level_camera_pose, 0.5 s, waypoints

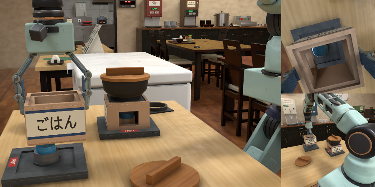R -189 193 722, 0 100 1, 97 -1 25, 119. Base. Camera 332, 0 22 98, 100 1 0
R453548431500600501597499525119 B500500500

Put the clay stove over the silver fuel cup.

R446559429500600500597500523110
